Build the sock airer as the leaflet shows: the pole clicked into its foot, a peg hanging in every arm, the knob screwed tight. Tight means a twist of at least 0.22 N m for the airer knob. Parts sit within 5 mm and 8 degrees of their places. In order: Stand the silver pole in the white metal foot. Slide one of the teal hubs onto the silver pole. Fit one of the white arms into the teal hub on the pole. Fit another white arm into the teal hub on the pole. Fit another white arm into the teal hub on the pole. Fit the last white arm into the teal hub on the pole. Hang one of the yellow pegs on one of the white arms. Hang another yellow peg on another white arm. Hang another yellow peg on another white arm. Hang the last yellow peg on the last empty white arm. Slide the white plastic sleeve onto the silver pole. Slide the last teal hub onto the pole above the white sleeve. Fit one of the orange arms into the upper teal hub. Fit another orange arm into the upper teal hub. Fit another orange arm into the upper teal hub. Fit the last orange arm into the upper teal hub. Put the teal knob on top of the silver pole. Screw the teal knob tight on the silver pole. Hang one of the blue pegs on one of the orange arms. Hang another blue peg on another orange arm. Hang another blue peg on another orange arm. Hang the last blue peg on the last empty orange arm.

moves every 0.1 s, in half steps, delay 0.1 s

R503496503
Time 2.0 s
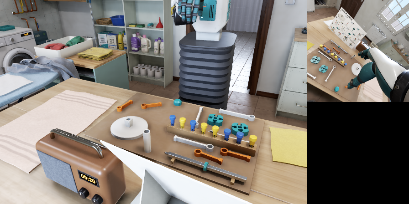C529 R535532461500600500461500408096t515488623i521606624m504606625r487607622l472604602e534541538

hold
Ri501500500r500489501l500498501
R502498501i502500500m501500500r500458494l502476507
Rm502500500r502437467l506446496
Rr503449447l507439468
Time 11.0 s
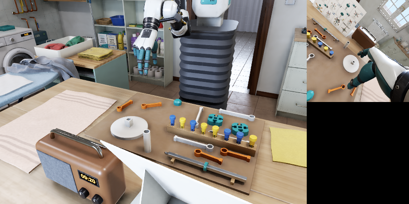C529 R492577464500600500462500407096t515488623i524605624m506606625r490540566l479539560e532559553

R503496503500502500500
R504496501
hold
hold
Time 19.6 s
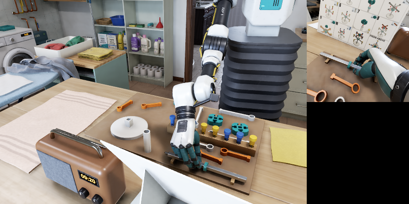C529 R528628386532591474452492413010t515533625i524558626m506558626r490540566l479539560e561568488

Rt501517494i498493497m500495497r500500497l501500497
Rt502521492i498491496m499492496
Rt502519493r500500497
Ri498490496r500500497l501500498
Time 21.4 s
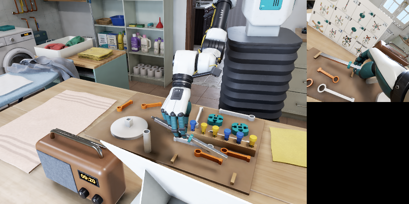C529 R513603400499600492455493411007t515536624i523558625m507558625r490543556l478542551e561574494

R428428570538498568500
R428434572538500568500
R424440577536500567500
R422442583536498567500
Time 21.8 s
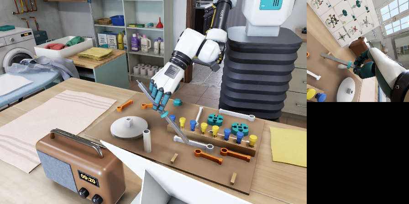C529 R496589415454587517458495410007t515536624i523558625m507558625r490543556l478542551e561575496

R421444587535498565500
R422452585531500557500
R426466580525500547500
R441492562519500533500
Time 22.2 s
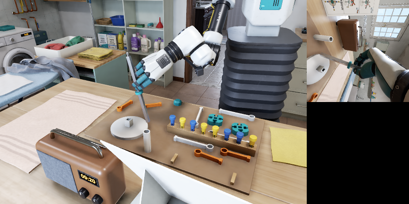C529 R479578433423555533460499409007t515536624i523558625m507558625r490543556l478542551e555580507

R461514545513500521500
R482530524505500510500
R497532510
R506522502
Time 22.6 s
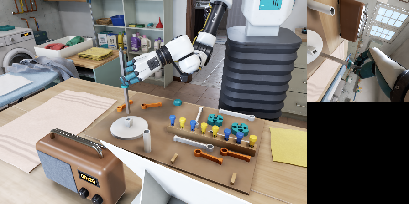C529 R471581441417542536460500408007t515536624i523558625m507558625r490543556l478542551e552582514

hold
hold
hold
hold
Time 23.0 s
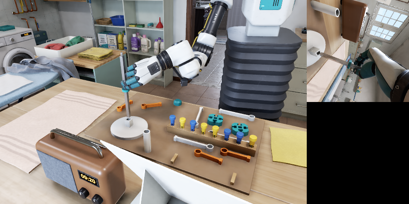C529 R471583441417542537460500408007t515536624i523558625m507558625r490543556l478542551e553583514

R502500501500502500500
R502504501
R502506499499504502500
R502506501
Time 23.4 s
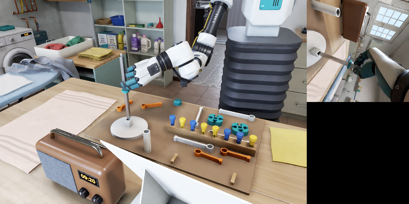C529 R471585441417542538458500409007t515536624i523558625m507558625r490543556l478542551e553583513

R502504501
R503504503
R503502503
R503502503
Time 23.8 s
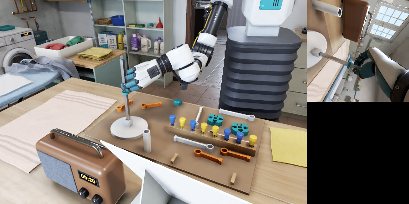C529 R471586441417541538458500409007t515536624i523558625m507558625r490543556l478542551e553583514

R502500501
R502502501
R502502501
R504504501t503519493i499491497m499492497
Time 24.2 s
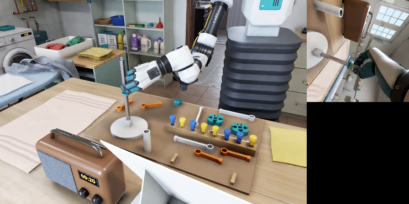C529 R471588441417541538458500409007t515536624i523558625m507558625r490543556l478542551e553583514

R504506501500498500500
R503508503
R501508504500496500500
R501508502500494500500
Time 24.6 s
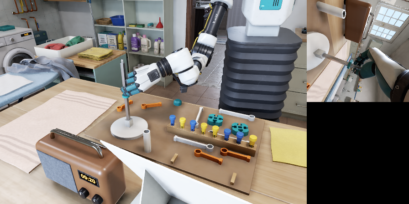C529 R471590441417542537459500409007t516536624i524558625m506558625r490543556l478542551e553583515

R503506503500494500500
R503506503500494500500
R501506502
R501506502
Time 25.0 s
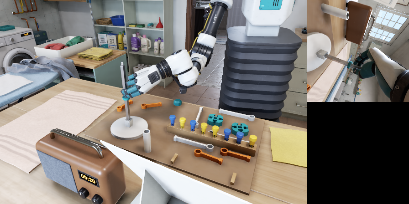C529 R471592441416542534463500407007t516536624i524558625m506558625r490543556l478542551e553584517

R501504502
R503504503
R505504504
R505508504
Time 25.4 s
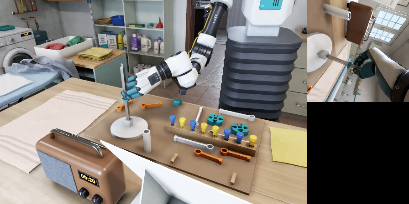C529 R471593442415541534463500407007t515536624i524558625m506558625r490543556l478542551e553585518

R503510503
hold
R502496501500500500500
hold
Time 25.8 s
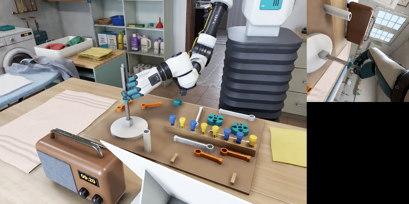C529 R471594442415541534463499407007t515536624i524558625m506558625r490543556l478542551e553585518

R502496501
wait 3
R504494501501500498500
R504492501
R502490501
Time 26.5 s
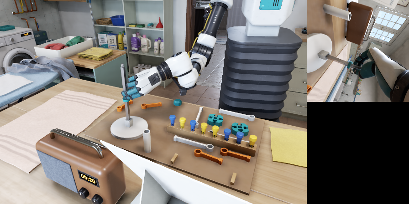C529 R471593441416542534463500407007t516536624i524558626m506558625r490543556l478542551e553585518

R504488501
hold
hold
R503494503500500500500
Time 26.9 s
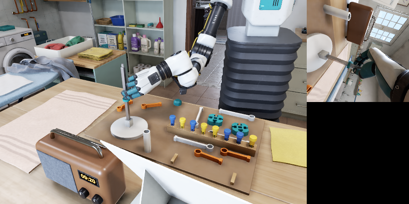C529 R471593442416542534463501407007t516536624i524558626m507558625r490543556l478542551e553585518

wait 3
Rt501516494i498492497m499492496
R502494501t500507498i499497499m500497499
R502492499499500502500t500499500i500501500m500501500
Rt500497500i500503500m500503500
R502492501t500496500i500505500m500505500
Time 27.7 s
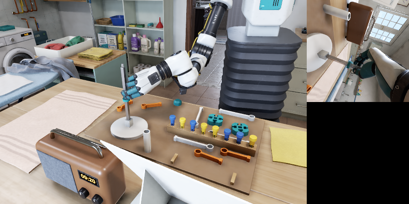C529 R471593441416542534463500407011t517534625i524560626m507559625r490543556l478542551e553584517

Rt499488500i500511500m500512500r500500503l500499503
Rm500510500r500499504
Rt499493500m500506500r500498507l501498506
Rl500499503
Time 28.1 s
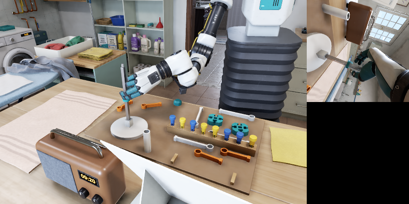C529 R471592441416542534463500407032t516523625i524570626m507570625r490541560l478541554e553584517

Rr500500503l500500503
Rr500500502l500500502
Rr500500502
hold
Rr500500502l501500501
Rr500499501
hold
R509494499t499491500i499508500m500509500l500499501
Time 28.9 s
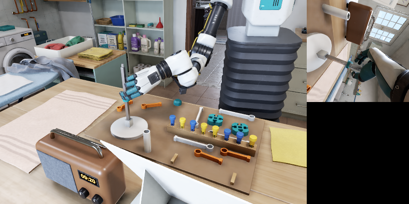C529 R471593441416542534463500407032t516523625i524571626m507570625r490540566l479540559e553584517

R526486491t499481500i499519500m500519500
R542478486
R553472483498498499500
R563474484495500494500
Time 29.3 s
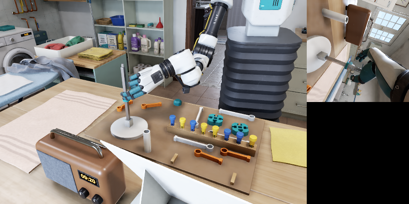C529 R476590439416542534463500407067t515506625i523588626m507588625r490540566l478539560e558585515

R579482488493500481500
R592498499487500467500
R603516513482500450500
R607528520477500439500
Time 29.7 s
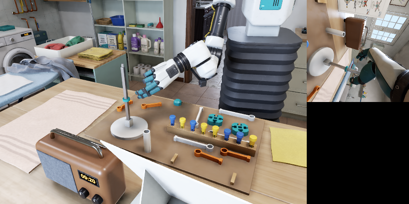C529 R493589437424558529464499407070t515504625i523589626m507589625r490540566l478539560e567588513

R602530521474500434500
R594534520474500434500
R585536522477500432500
R583540523475500430500
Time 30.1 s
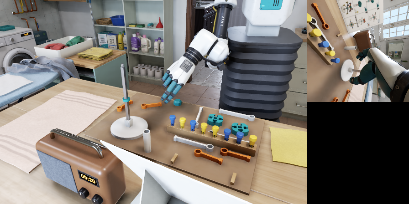C529 R514598440458589515464499407070t515504625i523589626m507589625r490540566l478539560e570591521

R578544524475502432500
R582550527475502432500
R587552529473500431500
R592550528474500434500
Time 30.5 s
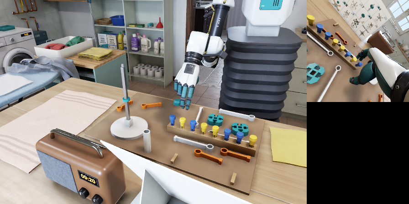C529 R533608444503600498463499407070t515504625i523589626m507589625r490540566l478539560e563593539

R586548526480500442500
R575544523485500454500
R555534517488500469500
R536522511493502483500
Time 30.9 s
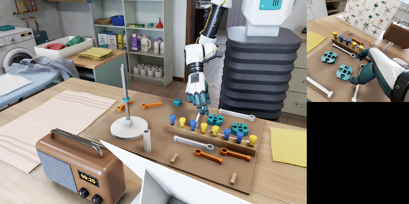C529 R550617449539591485464500407070t515504625i523589626m507589625r490540566l478539560e564593554

R518510503496502493500
hold
hold
hold
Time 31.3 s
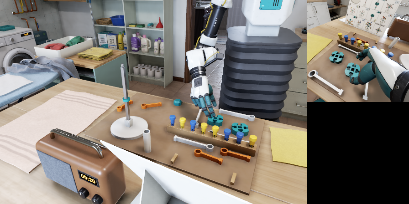C529 R554619450543588482463499407070t515504625i523590626m507589625r490540566l478539560e565593556

hold
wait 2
R501500498
hold
hold
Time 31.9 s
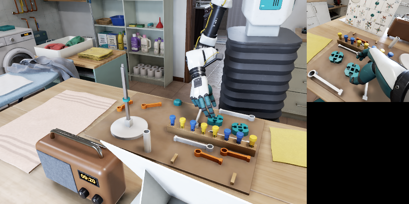C529 R553620450543588482463499407070t515504625i523590626m507589625r490540566l478539560e565593556

hold
R510514495
R519530491
R522542490
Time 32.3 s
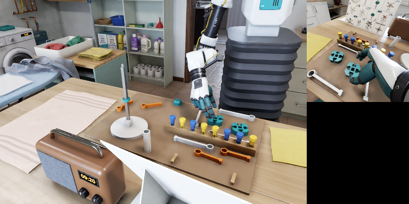C529 R555623449543588482463499407070t515504625i523590626m507589625r490540566l478539560e568594555

R518542495502500499500
R511536497
R504526499500500500500
R501514498
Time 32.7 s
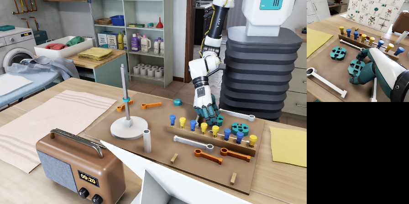C529 R557630448544588482463500407070t515504625i523590626m507588625r490540566l478539560e573595554

hold
hold
Rt500503500i500496500m499495501
hold
Rt500503500
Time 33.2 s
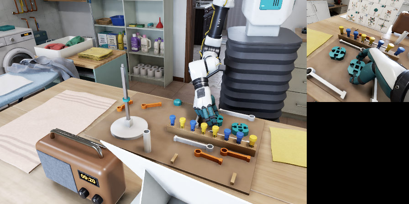C529 R557630448543588481463499407067t515505625i523588626m508587625r490540566l478539560e573595554

Rt500503500i500496500m499495501
Rt500503500
Rt500503500i500496500
Rt500503500i500496500m499500500
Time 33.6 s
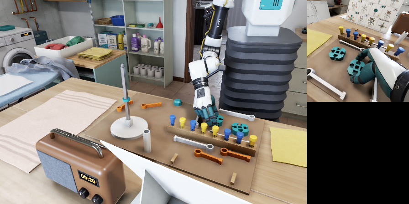C529 R557630447543588481463498407061t515509625i523583626m508586625r490540566l478539560e573595554

Rt500503500i500496500
Rt500504500i500495500
Rt500502500i500499500m499498501
Rt501508499i500496499m499494500r500501498l500500498
Rt501515498i500493499m498491499r500500497l501500497
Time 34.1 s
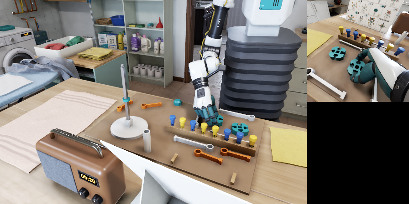C529 R557630448543588481463498407058t515511625i523581626m508587625r490540566l478539559e573595554

Rt501516498i499491499m498490499r500500497
Rt501516498i499488499m499489499r500500497l501501497
Rt502516498i499486498m499492500r500500497
Rr500500497l501501498
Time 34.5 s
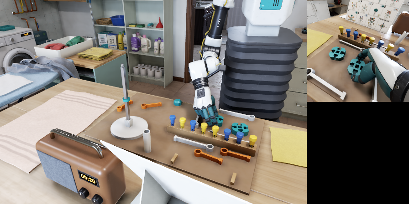C529 R557630447543588481463499407052t514514624i524581625m507581624r490540561l479540555e573595554

Rr500500497l500500498
Rl500500498
R503494503r500501497l500500498
R503476503
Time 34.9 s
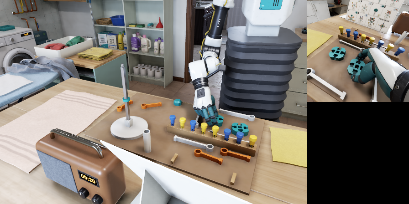C529 R557630448543588482463499407052t514514624i524580625m507580624r490540558l479540553e573595554

R498452499
R490434497t502517498r499501499l500501499
R474424496
R451418496
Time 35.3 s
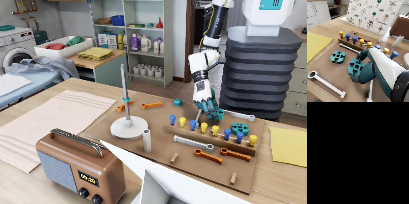C529 R555619448544588482463500407052t515513624i524580625m506580625r490541557l478541552e567594554

R427412492m500495500r500501499l500501499
R411408492
R404406492500502500500
R401408495
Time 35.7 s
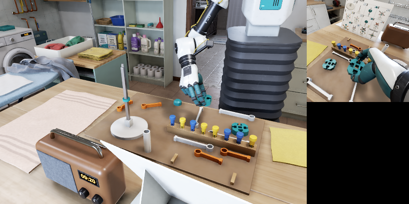C529 R537601447543588483462500407052t515513624i524580625m507580625r490542556l478542551e537580555

R402410493
R399408488
R400408486500502500500
R399412490
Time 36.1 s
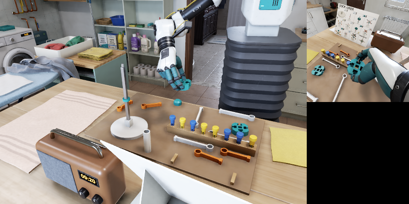C529 R516583445544588482462500408052t515513624i524580625m507580625r490542556l478542551e514555555

R400416492500502500500
R397416494500502500500
R397416494500502500500
R395420495
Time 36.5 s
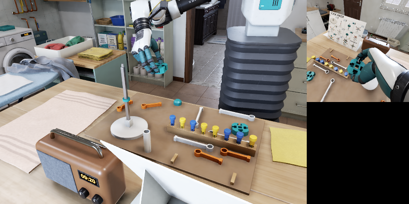C529 R494566444544588482460501408052t515513624i524580625m507580625r490542556l478542551e508543550

R397430494500502500500
R398438492
R419464492
R444494493
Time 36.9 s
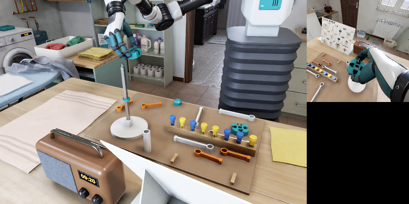C529 R473554443544588481460501408052t515513624i524580625m507580625r490542556l478542551e509543531

R471522498
R490534499
R499528502
R504514501i498487499m501495499r500501500
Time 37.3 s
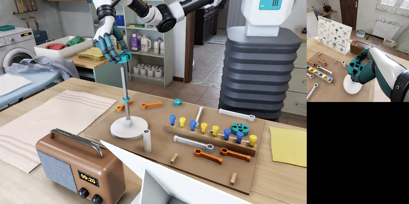C529 R469560442544588482460501408052t515513624i524580625m507580625r490542556l478542551e510544528

R504500501
hold
hold
hold
hold
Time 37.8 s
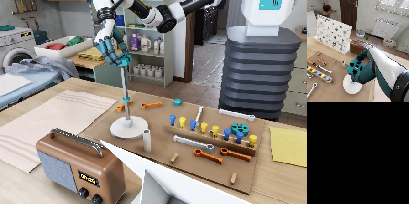C529 R469560442543588481460501409052t515513624i523580626m508580625r490543556l478542551e510544528

R505494506
hold
hold
hold
hold
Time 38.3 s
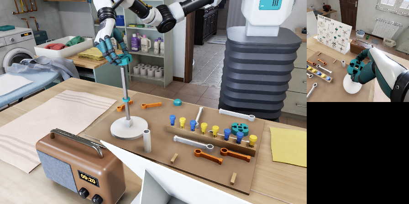C529 R469560442543588481460501409052t515513624i523580626m508580625r490543556l478542551e510544529

R506500502500500506500
R508502500498500512500
R506504502499498510500
R503506503
R502508501
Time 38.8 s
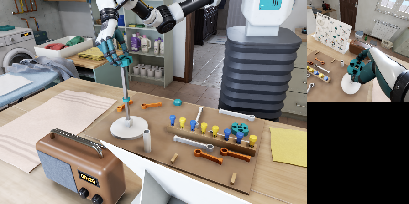C529 R469561442538590482460498408052t515513624i523580626m508580625r490543556l478542551e510545531

R502508499
R504508501
R504508501
R504508501
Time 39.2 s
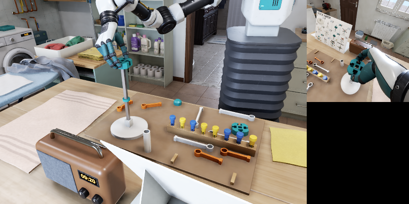C529 R469564442539590482460498408052t515513624i523580626m508580625r490543556l478542551e510546531

R504508501
R503510503
R504510501
R504508501
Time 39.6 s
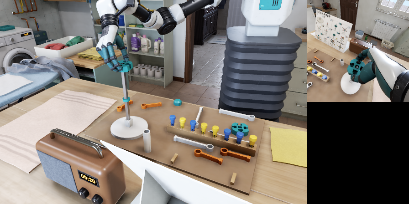C529 R469567442539590482460498408052t515513624i523580626m508580625r490543556l478542551e511547531

R506504502
hold
hold
R504496501
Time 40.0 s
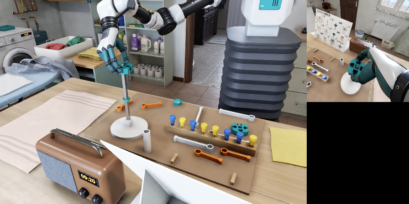C529 R469568442539590482460498408052t514513624i523580626m508580625r490543556l478542551e511547532

hold
R504504501
R504522501500502500500
R504540501500504500500
R501548502t503517498m499495498
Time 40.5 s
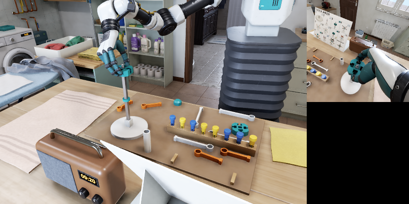C529 R469572442538590481459498409052t514513624i523580626m508580625r490543556l478542551e512549532

R503550503500502500500
R506550502499504502500
R506552500
R506552500500504500500
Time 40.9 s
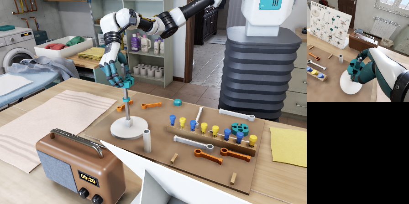C529 R469584442537591480457498410052t515513624i523580626m507580625r490543556l478542551e513553534

R504548501
R504544501500502500500
R504536501
R506526502
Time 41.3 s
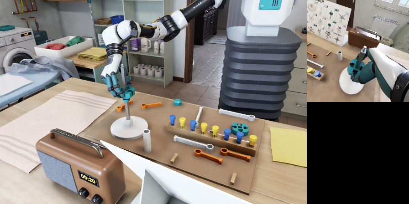C529 R469594442538590480456498410052t515513624i523580626m507580624r490543556l478542551e516556533

R506514502
hold
hold
R504496501
hold
